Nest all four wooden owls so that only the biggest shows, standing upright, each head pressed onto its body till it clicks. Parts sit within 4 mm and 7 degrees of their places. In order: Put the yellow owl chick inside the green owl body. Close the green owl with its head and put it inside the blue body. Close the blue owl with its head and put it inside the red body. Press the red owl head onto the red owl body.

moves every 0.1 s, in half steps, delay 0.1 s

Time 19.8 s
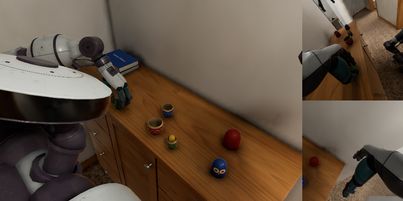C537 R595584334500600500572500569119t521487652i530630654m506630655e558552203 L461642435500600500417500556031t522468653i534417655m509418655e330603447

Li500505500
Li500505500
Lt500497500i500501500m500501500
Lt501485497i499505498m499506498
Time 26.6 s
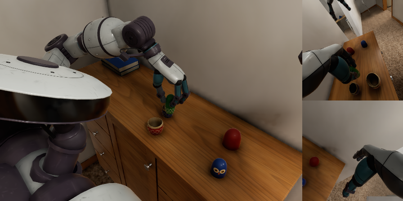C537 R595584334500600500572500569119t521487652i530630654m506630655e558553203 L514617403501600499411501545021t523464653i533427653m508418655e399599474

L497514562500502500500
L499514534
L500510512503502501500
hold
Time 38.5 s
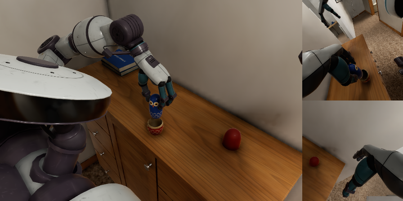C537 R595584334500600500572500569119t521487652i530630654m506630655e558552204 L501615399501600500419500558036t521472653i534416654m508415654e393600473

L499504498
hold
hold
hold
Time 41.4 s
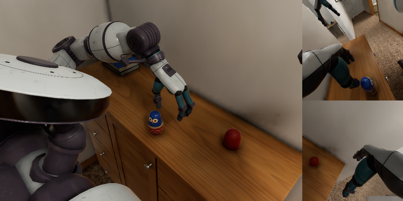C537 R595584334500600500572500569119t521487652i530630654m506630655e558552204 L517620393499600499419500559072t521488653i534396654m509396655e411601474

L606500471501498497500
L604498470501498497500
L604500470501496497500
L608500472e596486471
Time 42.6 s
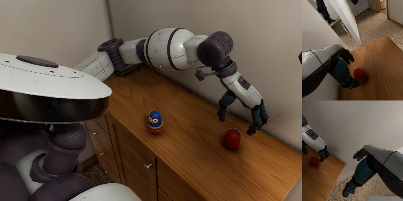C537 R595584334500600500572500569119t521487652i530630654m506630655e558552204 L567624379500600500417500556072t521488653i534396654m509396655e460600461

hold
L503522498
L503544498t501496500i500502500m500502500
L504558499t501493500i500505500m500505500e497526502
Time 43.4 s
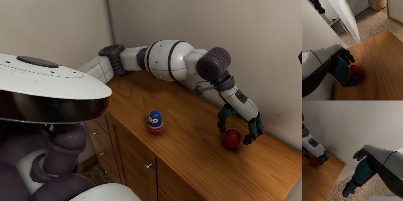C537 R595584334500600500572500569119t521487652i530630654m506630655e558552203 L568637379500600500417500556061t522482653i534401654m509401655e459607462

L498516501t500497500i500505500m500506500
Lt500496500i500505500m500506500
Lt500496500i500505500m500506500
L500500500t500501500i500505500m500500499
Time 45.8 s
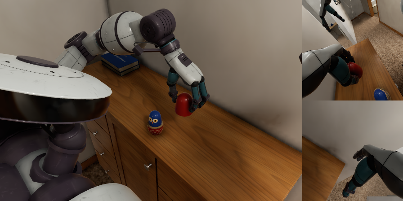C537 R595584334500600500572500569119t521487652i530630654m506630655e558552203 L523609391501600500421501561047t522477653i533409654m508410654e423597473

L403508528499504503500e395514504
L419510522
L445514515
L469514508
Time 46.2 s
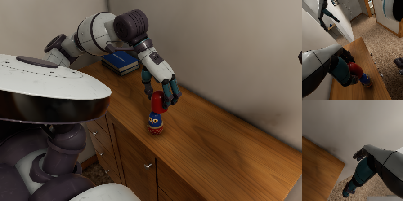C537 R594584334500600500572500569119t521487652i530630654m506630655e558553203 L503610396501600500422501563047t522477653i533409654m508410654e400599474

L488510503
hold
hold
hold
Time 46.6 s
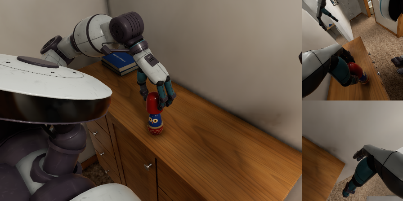C537 R595584334500600500572500569119t521487652i530630654m506630655e558552203 L501612397500600500422500563047t522477653i533409654m508410654e396601474

L500512500
L499528503
L499546503
L499556503
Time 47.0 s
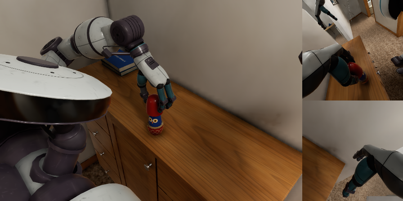C537 R595584334500600500572500569119t521487652i530630654m506630655e558552204 L501616397500600500422500563047t522477653i533409654m508410654e395602473

L500560500e482524498
L499556498e482520498
L499542498
L498526501
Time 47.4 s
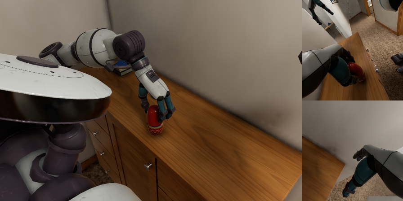C537 R595584334500600500572500569119t521487652i530630654m506630655e558552203 L501628397500600500422500563047t522477653i533409654m508410654e392607473

L499518503t501465490m500517495
L500520500
L500526500
L501528502
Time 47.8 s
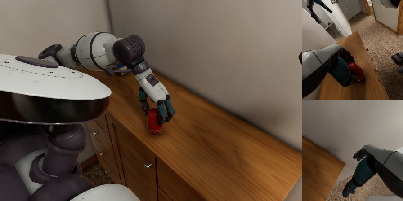C537 R594584334500600500572500569119t521487652i530630654m506630655e558552203 L501631397500600500422500563047t521477653i534409654m508410654e390609473

L501526502t503465491m500518495
L501526502
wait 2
L499512503
L499500503
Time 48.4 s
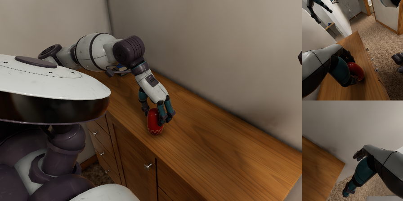C537 R594584334500600500572500569119t521487652i530630654m506630655e558552204 L501631397501600500422501563047t521477653i534410654m508410654e390610473

L501492502
L500484500
L499484498
hold
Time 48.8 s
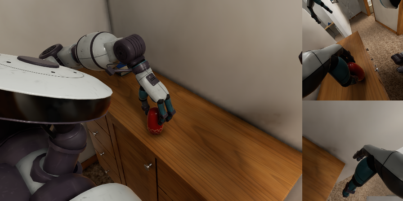C537 R595584334500600500572500569119t521487652i530630654m506630655e558552204 L501629398500600500422500563047t521477653i534409654m508410655e391609473

hold
hold
L499508503t502474495i499513498m500514496
L498514501t501491499i500504500m500505499
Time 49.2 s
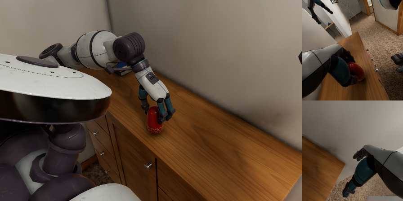C537 R595584334500600500572500569119t521487652i530630654m506630655e558552203 L501628397500600500422500563047t521477653i534409654m508410655e391609473

L500512500t500501500i500499500m500499500
hold
L500502500i499499500m500499500
L500502500t500500499i500499500m500499500
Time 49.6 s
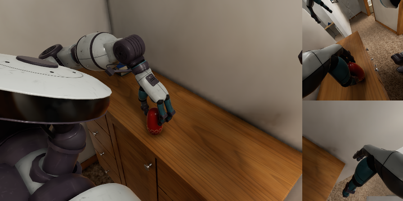C537 R595584334500600500572500569119t521487652i530630654m506630655e558552204 L501630398500600500422500563050t521479653i534408655m508409655e391610473

L500494500t500502500i500497500m500497500e500490500
L500482500t500505500i500492500m500492500
L501458497t500509500i500490500m501490500
L499440498t500509500i500490500m501490500
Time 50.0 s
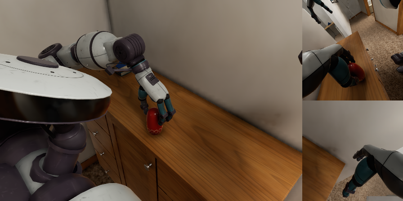C537 R595584334500600500572500569119t521487652i530630654m506630655e558552204 L501629398500600500422500563056t521482653i534405655m508405655e391608473

L494430502t500505500i500495500
L484430505e496466501
L466434513e472468497
L447440521t501499500e451474491
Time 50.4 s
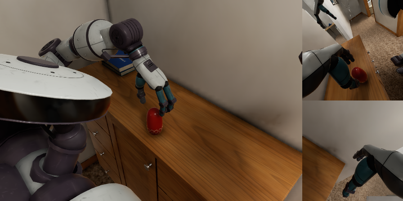C537 R595584334500600500572500569119t521487652i530630654m506630655e558552204 L499615398500600500422500563073t521489653i534396655m509395655e392602473

L433450525e430484489
L427456527
L432464523
L441468520
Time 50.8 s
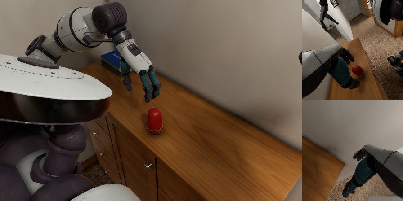C537 R595584334500600500572500569119t521487652i530630654m506630655e558553204 L486604403501600500422501563073t522488653i534396655m509395655e379598471

L459478515
L475488509
L491496504
hold
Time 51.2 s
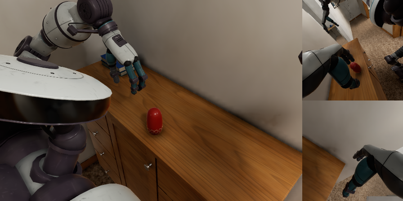C537 R595584334500600500572500569119t521487652i530630654m506630655e558553204 L477599406501600500422501563073t522488653i534396655m509395655e369598468

L500500500
hold
hold
hold
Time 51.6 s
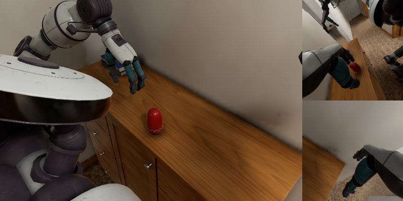C537 R595584334500600500572500569119t521487652i530630654m506630655e558553204 L477599406500600500422500563073t522488653i534396655m509395655e369598468

hold
hold
hold
hold
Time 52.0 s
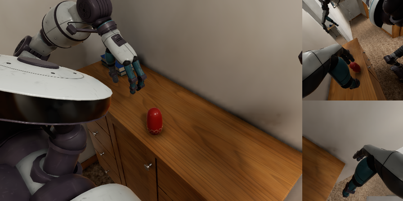C537 R595584334500600500572500569119t521487652i530630654m506630655e558553204 L477599406500600500422500563073t522488653i534396655m509395655e369598468

hold
hold
hold
hold
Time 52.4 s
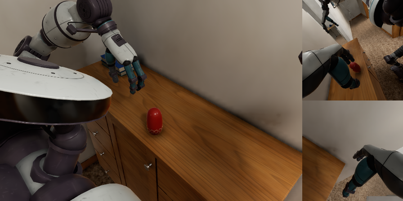C537 R595584334500600500572500569119t521487652i530630654m506630655e558553204 L477599406500600500422500563073t522488653i534396655m509395655e369598468

done
